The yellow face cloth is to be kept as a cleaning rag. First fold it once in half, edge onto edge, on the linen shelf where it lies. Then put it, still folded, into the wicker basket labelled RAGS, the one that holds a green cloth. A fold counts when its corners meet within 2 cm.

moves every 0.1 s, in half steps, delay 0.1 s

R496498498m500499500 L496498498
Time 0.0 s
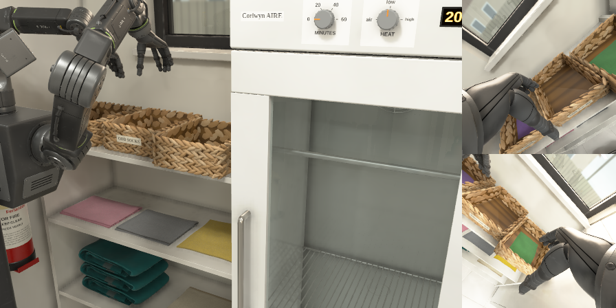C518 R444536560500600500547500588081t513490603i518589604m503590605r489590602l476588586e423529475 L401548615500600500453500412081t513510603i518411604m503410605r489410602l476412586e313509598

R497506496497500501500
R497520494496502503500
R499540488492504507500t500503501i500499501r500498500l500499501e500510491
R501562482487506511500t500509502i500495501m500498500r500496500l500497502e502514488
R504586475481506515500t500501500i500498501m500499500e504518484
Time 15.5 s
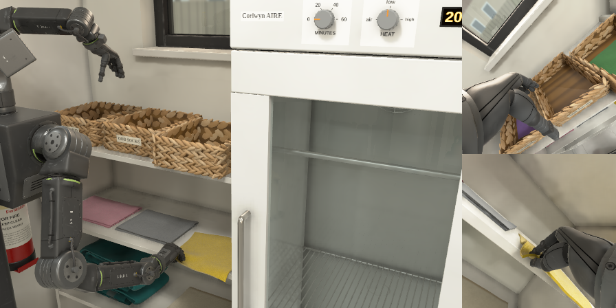C518 R451698581533571562533429563000t512531605i523541605m502542606r489539602l477540592e395648486 L401548615500600500453500412081t513510603i518411604m503410605r489410602l476412586e313509598

R467486460
R465482459499500502500
R467478464
R473474474496500503500
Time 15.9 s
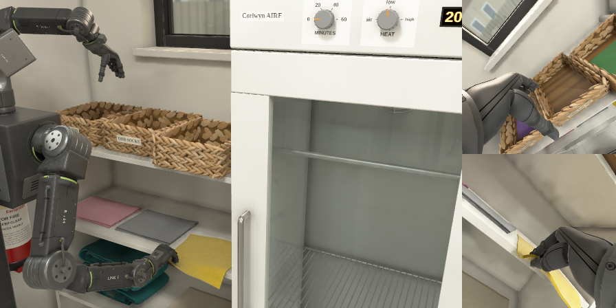C518 R446696575533571562533430563000t512531605i521541605m502542606r489539603l477540592e391644480 L400548615500600500453500412081t513510603i518411604m503410605r489410602l476412586e313509598

R480470482495500502500
R489472492495500502500
R494476499495500502500
R496484503
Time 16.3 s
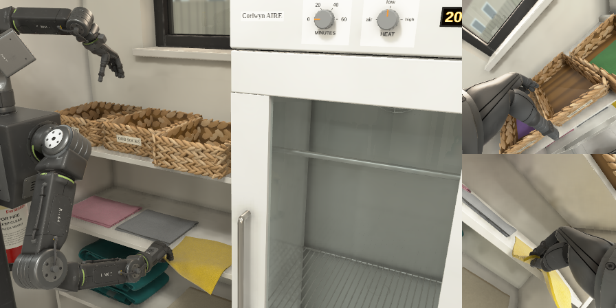C518 R443692572532573560534432565000t512531605i521541605m502542606r489539603l477540592e388640476 L400548615500600500453500412081t513510603i518411604m503410605r489410602l476412586e313509598

R497490501
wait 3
R497498501
hold
R499494502497500501500
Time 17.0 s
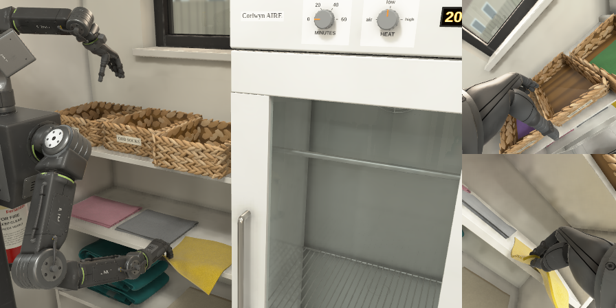C518 R443690572532574559535433566000t512531605i521541605m502542606r489539603l477540592e388640475 L400548615500600500453500412081t513510603i518411604m503410605r489410602l476412586e313509598

R500486504494498503500
R503476511487498507500
R505466516481496510500
R509458525475496514500
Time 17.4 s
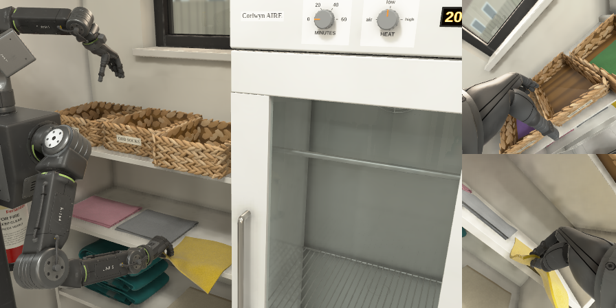C518 R443688573530577557535436568000t512531605i521541605m502542606r489539603l477540592e389639474 L400548615500600500453500412081t513510603i518411604m503410605r489410602l476412586e313509598

R513452534468496517500
R518454546465498518500
R521458554463498519500
R525470563463498519500
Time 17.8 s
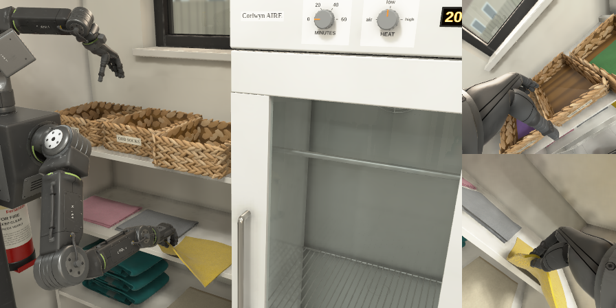C518 R446681579520589541540454580000t512531605i521541605m502542606r489539603l477540592e402638473 L400548615500600500453500412081t513510603i518411604m503410605r489410602l476412586e313509598

R528480570464498517500e617516579
R533496574465500515500e607520596
R535508578467500514500
R534520580470500513500
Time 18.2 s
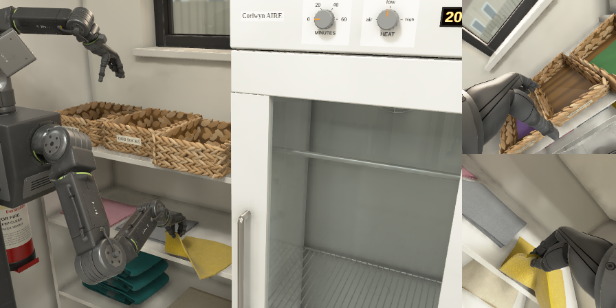C518 R450679589511596524543474587000t511531605i521541605m502542606r489538602l477540592e420641485 L401548615500600500453500412081t513510603i518411604m503410605r489410602l476412586e313509598

R533526577474500511500
R530532571478500511500
R526536562481500510500
R521538554482500508500
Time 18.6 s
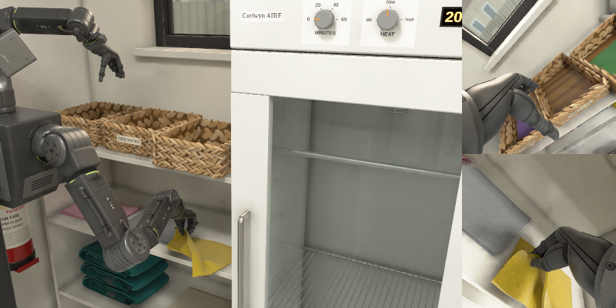C518 R457685603503600506544493589000t511531605i521541605m502543606r489538602l477540592e431644504 L401548615500600500453500412081t513510603i518411604m503410605r489410602l476412586e313509598

R518538546485500508500
R515534540486500506500
R512530532488500505500
R507522524491500504500
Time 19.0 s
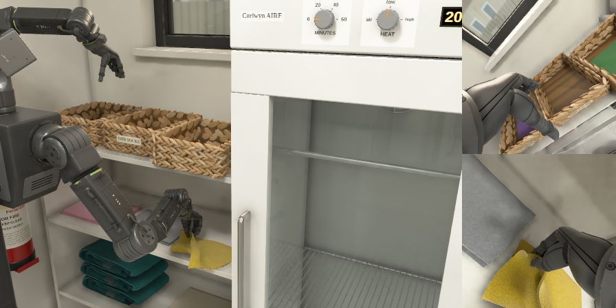C518 R461691611498600496544504590000t511531605i521541605m502543606r489538602l477540592e434645517 L401548615500600500453500412081t513510603i518411604m503410605r489410602l476412586e313509598

R505516516
R501508510497500501500
hold
hold
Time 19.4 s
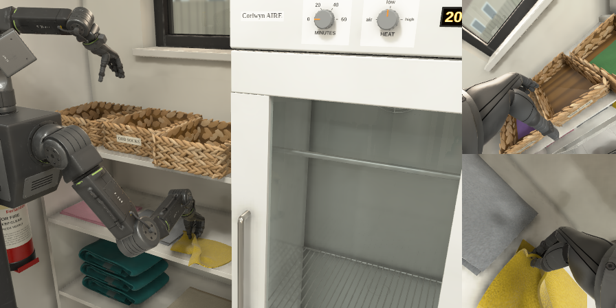C518 R462694614496600493544508589000t511531605i521541605m502542606r489538602l477540592e435645523 L401548615500600500453500412081t513510603i518411604m503410605r489410602l476412586e313509598

hold
hold
hold
hold
Rt503517494i496493497m502496497r500502500l499502500
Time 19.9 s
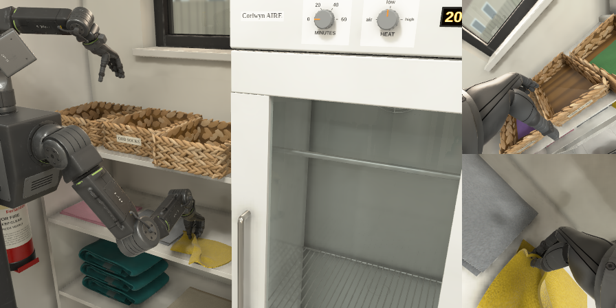C518 R462694614496600493544508589000t511531605i521541605m502542606r489538602l477540592e435646523 L401548615500600500453500412081t513510603i518411604m503410605r489410602l476412586e313509598

Rt502508497i497500499m502501498r500506500l499505500
Rt501502499i497505501m501503499r500507500l500506500
Rt502502499i499508501m501503499r500506500l500507500
R498498499t503503499i498509500r500504500
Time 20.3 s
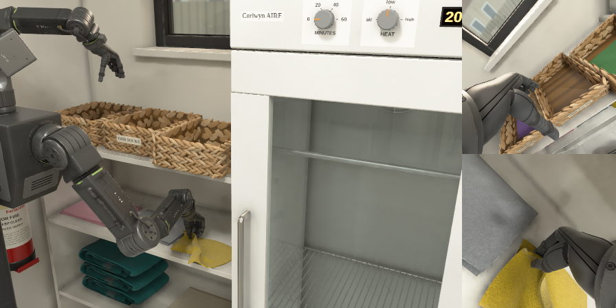C518 R462694614496600493544508589002t510529605i519542606m503545606r489543602l477544592e435646523 L401548615500600500453500412081t513510603i518411604m503410605r489410602l476412586e313509598

Rt503504499i499508500
Rt502503499i499505498
Rt501499500i500501499m500502500r500502500l500502500
Rt500498500i500498500
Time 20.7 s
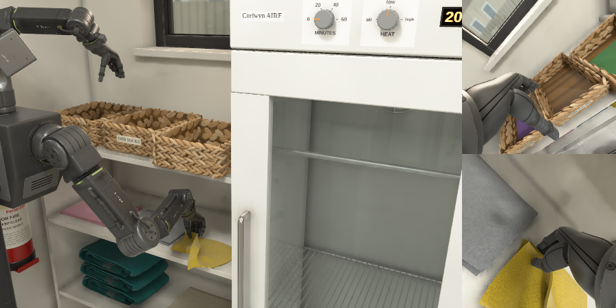C518 R462694614496600493544508589004t513533604i517551606m504547605r489547602l476549592e435646523 L401548615500600500453500412081t513510603i518411604m503410605r489410602l476412586e313509598

Rt500495500i501500500m500504500r500505500l500504500
Rr500504500
hold
Ri500501500
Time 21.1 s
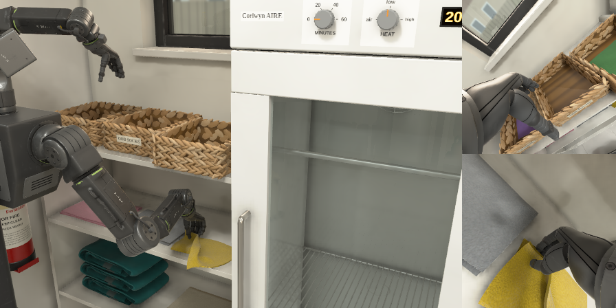C518 R462694614496600493544508589009t513529604i518550605m504551605r489551602l476552592e435646523 L401548615500600500453500412081t513510603i518411604m503410605r489410602l476412586e313509598

Rt500496500i500504500m500503500r500503500l500504500
hold
hold
hold
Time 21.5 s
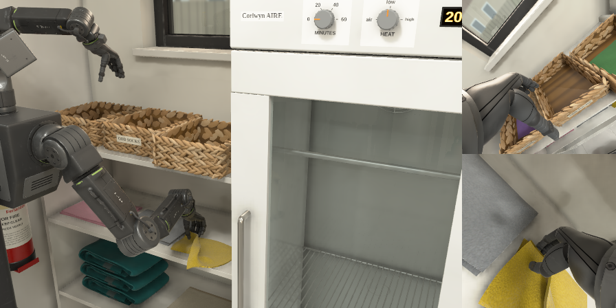C518 R462694614496600493544508589017t513525604i518554605m504554605r489554602l476556592e435646523 L401548615500600500453500412081t513510603i518411604m503410605r489410602l476412586e313509598

Rt500497500i500503500m500503500r500503500l501503500
hold
Rl500502500
hold
Rt500496500i500503500m500504500r500503500l500503500
hold
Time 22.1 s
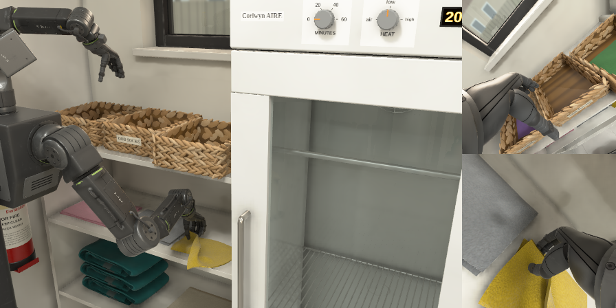C518 R462694614496600493544508589023t513522604i518558605m504557605r489558602l477559592e435646523 L401548615500600500453500412081t513510603i518411604m503410605r489410602l476412586e313509598

R498494499501500498500i500503500r500503500l500503500
R496486498504500497500t500496500i500504500m500504500r500504500l500504500
R497476496509500496500
R498466487515500492500t500494500i500505500m500505500r500505500l500505500
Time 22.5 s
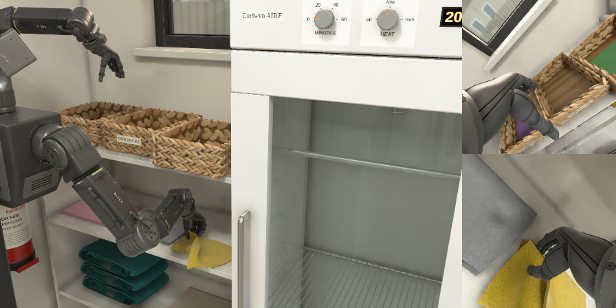C518 R462693614497600494544507590033t513517604i518562605m504562605r489562602l477564592e435646523 L401548615500600500453500412081t513510603i518411604m503410605r489410602l476412586e313509598

R502462476519502490500t500497500i500503500m500503500r500503500l500503500
R506462455523502487500t500495500i500505500m500505500r500505500l500505500
R512466436525504486500t500497500i500503500m500502500r500503500l500503500
R516474411527506487500t500495500i500505500m500504500r500505500l500503500
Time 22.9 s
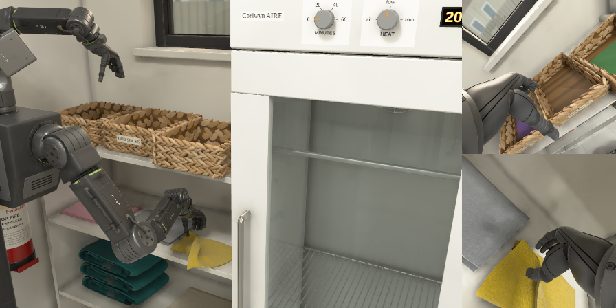C518 R463688611502600503545496589041t513513604i518566605m504566605r489566602l477568592e434645515 L401548615500600500453500412081t513510603i518411604m503410605r489410602l476412586e313509598

R521482393527508487500t500497500i500502500m500502500r500502500l500502500
R524488384526508485500t500495500i500504500m500505500r500504500l501502500
R525492377526508485500t500498500i500502500m500502500r500502500l500502500
R525492377526508485500t500496500i499504500m500504500r500504500l501502500
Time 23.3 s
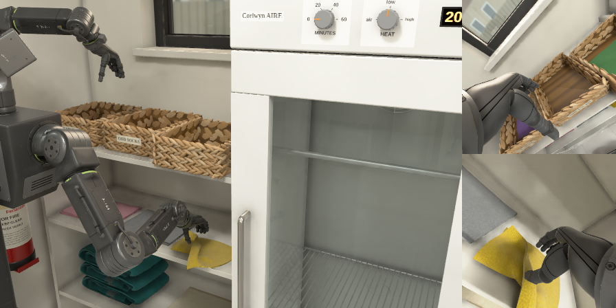C518 R467684592512597521547476585051t512507604i518571605m504571605r489571602l477573592e430642495 L401548615500600500453500412081t513510603i518411604m503410605r489410602l476412586e313509598

R525494377526508485500t500498500i499502500m500502500l500503500
R524494388524508486500t500496500i500503500m500504500r500504500l500504499
R519496401519506485500t500498500m500502500
R515496426515506490500t500498500i500502500m500502500
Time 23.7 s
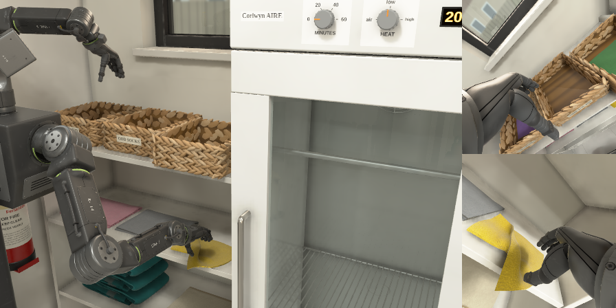C518 R472683573521592535548460578058t512504604i518575605m504575605r489575602l477576591e421634476 L400548615500600500453500412081t513510603i518411604m503410605r489410602l476412586e313509598

R511498447511504492500
R504498471i500501500
Rt500499500
R498500495
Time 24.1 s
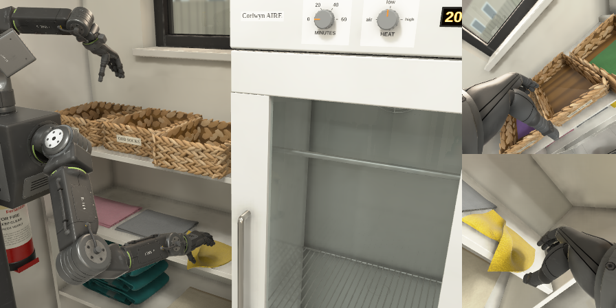C518 R474682565525588539548453574060t512503604i518576605m504576605r489576602l477578591e416630470 L401548615500600500453500412081t513510603i518411604m503410605r489410602l476412586e313509598

hold
hold
R497500501501502498500
R494506503505504496500
R489516508508506493500
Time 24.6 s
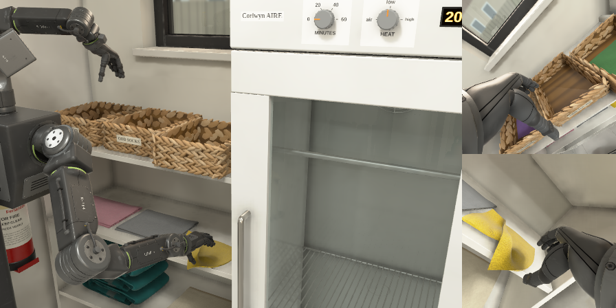C518 R474683564525588540548453574061t512502604i518576605m504576605r489576602l477578591e416630470 L401548615500600500453500412081t513510603i518411604m503410605r489410602l476412586e313509598

R478534515518508487500
R470548522526512482500
R464560528530514478500
R461564531531516476500
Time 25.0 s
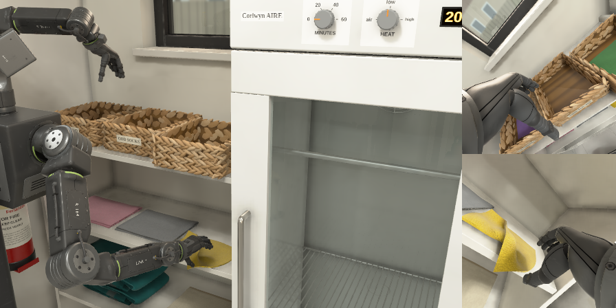C518 R472687567533582546548443567061t512502604i518576605m504576605r489576602l477578591e406638475 L401548615500600500453500412081t513510603i518411604m503410605r489410602l476412586e313509598

R463566530528516478500
R469562524521514482500
R477554517513508489500
R485544510
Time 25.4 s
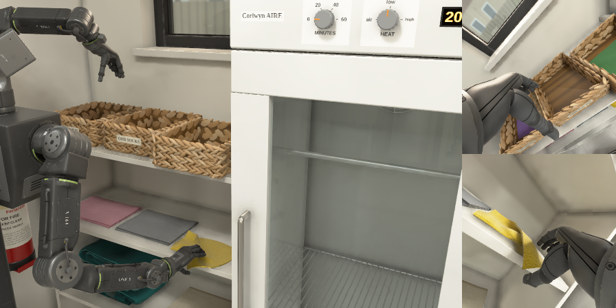C518 R467698572547569555545427552061t512502604i518576605m504576605r489576602l477578591e391649489 L400548615500600500453500412081t513510603i518411604m503410605r489410602l476412586e313509598

R491532504501502498500
R496520500499502502500t500503500i500497500m500498500r500498500l500498501
R498508499t500506501m500499500r500494500l500495501
R500500500t500503500m500498500r500498500l500498501
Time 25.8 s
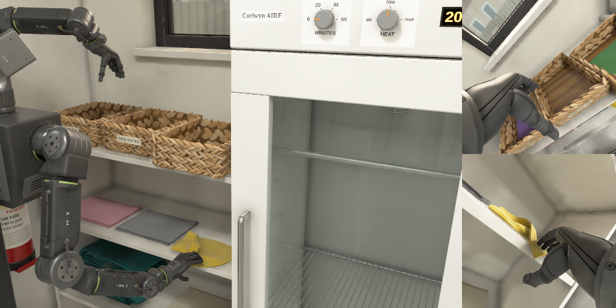C518 R465704574550566556544425549061t512503604i518577605m504576605r489576602l477577591e390652494 L401548615500600500453500412081t513510603i518411604m503410605r489410602l476412586e313509598

R502496501i500498500m500499500r500496500l500496500
R502494501t500505500i500495501m500498500
R502494501t500502500i500496500m500498500r500498500l500499500
R502494501t500505500i500494500m500495500r500495500l500496500
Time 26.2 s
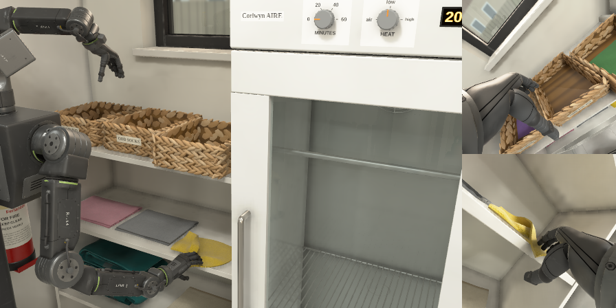C518 R465704574550567556545425549057t512506604i518577605m504574605r489572602l477572592e390652494 L400548615500600500453500412081t513510603i518411604m503410605r489410602l476412586e313509598

R502494501t500504500m500495500
R502492501t500504500i499492500m500495500r500495500
R500492500t500504500i499494500m500495500r500496500l500497500
R500492500t500504500i500493500m500495500r500495500l500496500
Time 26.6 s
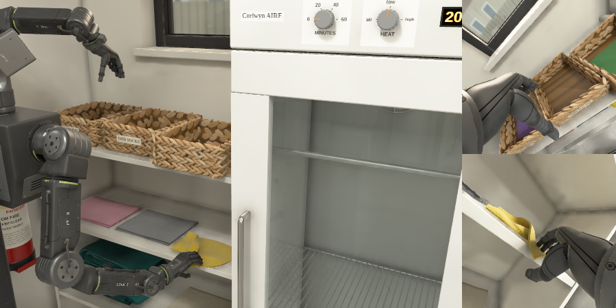C518 R466703574550567555545426550045t513512605i518571605m504569605r489566602l477567592e390652494 L400548615500600500453500412081t513510603i518411604m503410605r489410602l476412586e313509598

R500492500t500504500m500495500r500495500l500496500
R499490497t500504500i500493500m500495500r500494500l500496500
R499490497t500504500i500495500m500495500l500496500
R499490497t500504500i500493500m500495500r500495500l500496500
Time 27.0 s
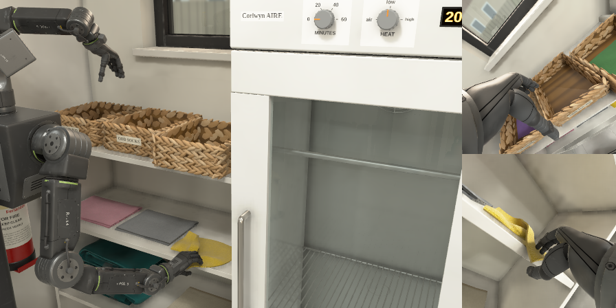C518 R466702574550567555545426550034t513517605i518564605m504562605r489560602l477563592e390651493 L401548615500600500453500412081t513510603i518411604m503410605r489410602l476412586e313509598

R498490499t500504500m500495500l500496500
R498490499t500504500i500495500m500495500r500496500l500495500
R500490500t500505500i500495500m500495500l500495500
R501492503t500505500i500495500m500495500r500496500l500495500
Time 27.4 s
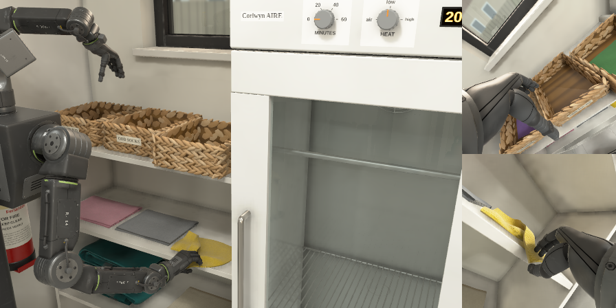C518 R466701574550567555545426550024t513521605i518558605m504557605r489555602l477558592e390651493 L401548615500600500453500412081t513510603i518411604m503410605r489410602l476412586e313509598

R501492503t500505500i500495500m500496500
R501494503t500505500i500495500m500495500r500495500l500496500
R501494503t500505500i500495500
R501494503t500505498i500497499m500498499r500494500l500494500
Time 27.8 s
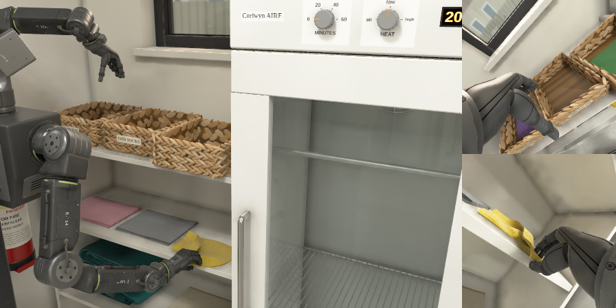C518 R467700574550567555545426550011t513527605i518551605m504550606r489550602l477552592e390651493 L401548615500600500453500412081t513510603i518411604m503410605r489410602l476412586e313509598

R501494503t501512496i499494498m500496498r500495500l500494500
R499494502t502517494i499491497m500494498r500495500
R499494502t502515494
Ri500492497
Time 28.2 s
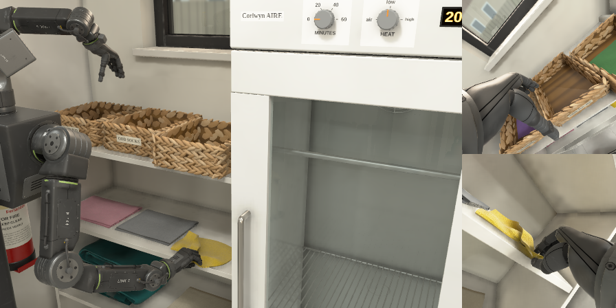C518 R467699575550567555545426550001t513533603i517548605m504547604r489544603l476546592e390651493 L401548615500600500453500412081t513510603i518411604m503410605r489410602l476412586e313509598

Rl500499500
R498498499t502514494i500491497
hold
Rt502515494
Rm500495498r501499499l501499500
R498494499
R499488502496502503500r500498500
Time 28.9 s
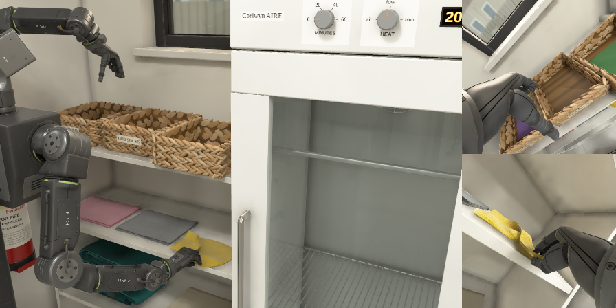C518 R467699575550567555545426550001t513534603i518547605m503546605r489543602l477544592e391651493 L401548615500600500453500412081t513510603i518411604m503410605r489410602l476412586e313509598

R503480506493502505500
R505472512489504508500
R510460519486506513500
R513452527483510516500
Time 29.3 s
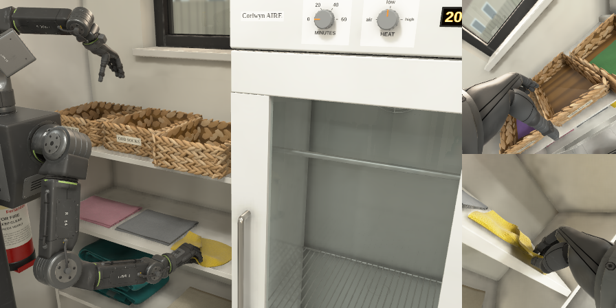C518 R468696576548570552547429552000t513534603i518547605m503546605r489542603l477543592e390651492 L401548615500600500453500412081t513510603i518411604m503410605r489410602l476412586e313509598

R515452531481512519500
R513456530481512519500
R512464525484510517500
R508472518489506512500
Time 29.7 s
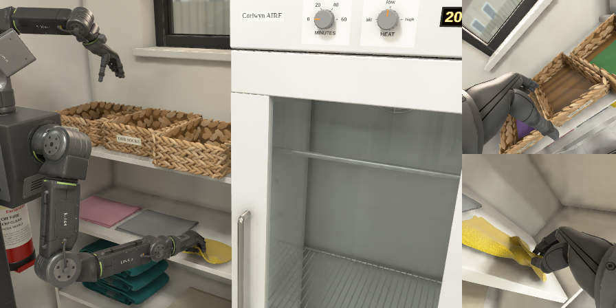C518 R471688581543581540559441556000t513533603i518547605m503545605r489541603l477543592e388653497 L400548615500600500453500412081t513510603i518411604m503410605r489410602l476412586e313509598

R505482512493504508500
R502490505495502504500
hold
hold
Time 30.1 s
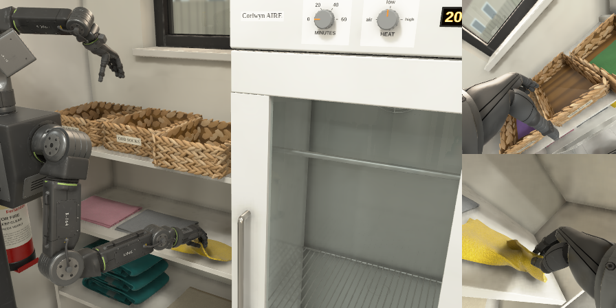C518 R472686583539585536563447557000t513533603i518547605m503545605r489541603l477543592e388654501 L401548615500600500453500412081t513510603i518411604m503410605r489410602l476412586e313509598

hold
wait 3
R502496501498502504500
R506494506494502506500
R516490513490504510500e525506520
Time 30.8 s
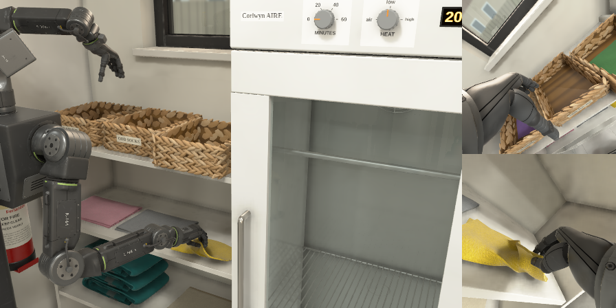C518 R472686583539585535563448557000t513533603i518547605m503545605r489541603l477543592e388654502 L400548615500600500453500412081t513510603i518411604m503410605r489410602l476412586e313509598

R523486517484506517500e544506524
R533484523481508522500e567506527
R540484526479510527500e585502532
R547488527476510528500e594500541
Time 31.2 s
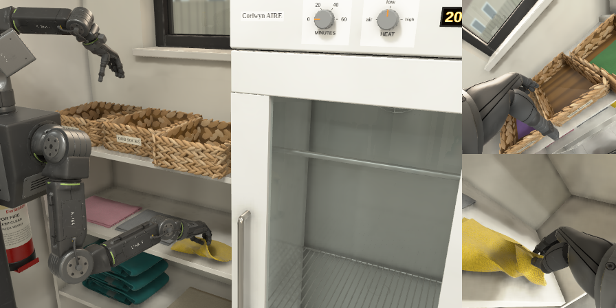C518 R476684586532591527569458558000t513533603i518547605m503545605r489541603l477543592e395655505 L400548615500600500453500412081t513510603i518411604m503410605r489410602l476412586e313509598

R552492526477508526500
R557502524479506527500
R561510522480502525500
R560518519482502525500
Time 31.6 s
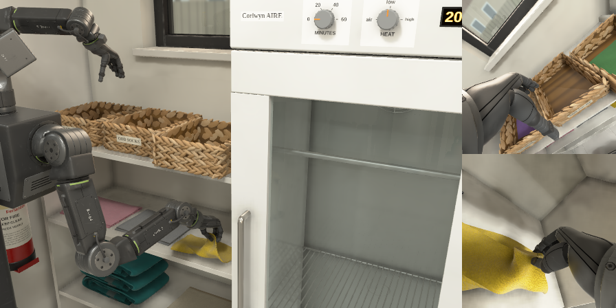C518 R484684590518597514577478559000t513533603i518547605m503545605r489541603l477543592e410655513 L401548615500600500453500412081t513510603i518411604m503410605r489410602l476412586e313509598

R559522516484500521500
R552526512486500517500
R546528511487500516500
R536528508489500512500
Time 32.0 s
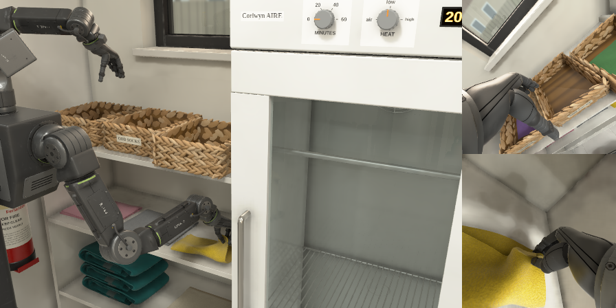C518 R495688593504600503580494560000t513533603i518547605m503545605r489541603l477543592e424651522 L401548615500600500453500412081t513510603i518411604m503410605r489410602l476412586e313509598

R528524506493500510500
R519518503494500506500
R512512502495500504500
hold
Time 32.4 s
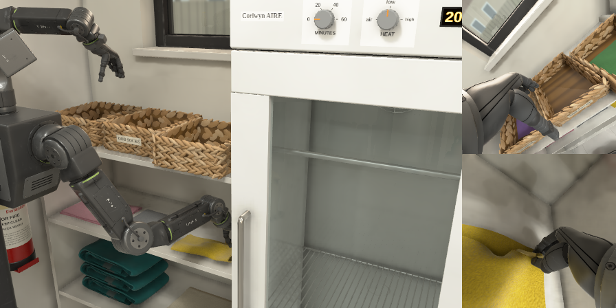C518 R500693594498600498580503560000t513533603i518547605m503545605r489541603l477543592e430648528 L401548615500600500453500412081t513510603i518411604m503410605r489410602l476412586e313509598

Ri499491497
R498500499
hold
Rl500499500
hold
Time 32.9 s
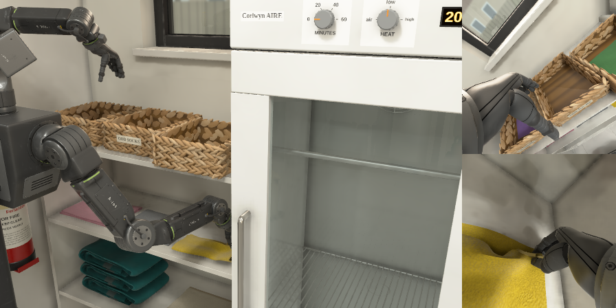C518 R501694594496600497580505560000t513533604i518546605m503545605r489541603l477543592e431648529 L401548615500600500453500412081t513510603i518411604m503410605r489410602l476412586e313509598

R498496499500498500500
R503492499500494500500
R510488499500488500500
R515488497500480500500
R514492494500476500500
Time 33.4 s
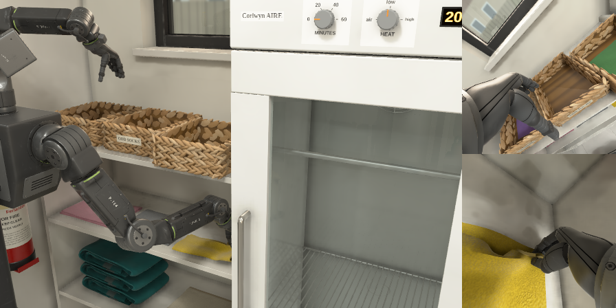C518 R502693594496600496578505563000t513533604i518546605m503545605r489541603l477542592e432647529 L401548615500600500453500412081t513510603i518411604m503410605r489410602l476412586e313509598

R512498491500476500500
R506504489502480501500
R499508488500486500500
R496508491500490500500
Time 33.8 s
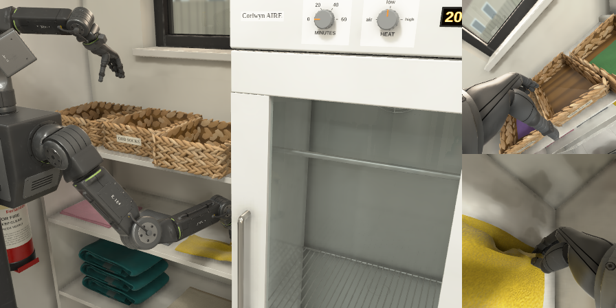C518 R505693593496600496569505573000t513533604i518546605m503545605r489541603l477542592e436645527 L401548615500600500453500412081t513510603i518411604m503410605r489410602l476412586e313509598

hold
hold
hold
hold
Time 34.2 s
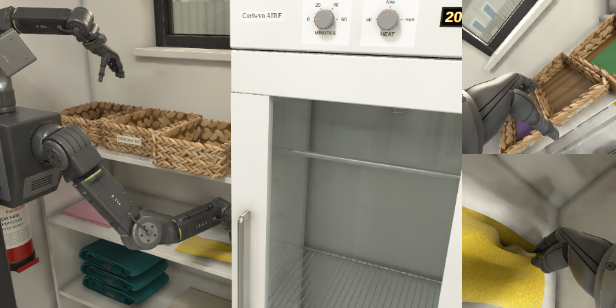C518 R504695592497600496565505576000t513533604i518546605m503545605r489541603l477542592e436644526 L401548615500600500453500412081t513510603i518411604m503410605r489410602l476412586e313509598

Rt501514495i499492497l500501500
Rt501508497i499495498m500498499r500503500l499503500
Rt500499500i499501499m500502500r500507500l499507500
Rt500497501i500502500m500503501l500508500
Rt500493501i500505500m500507500r500507499
Rt500493501i500505500r500505500l500505500
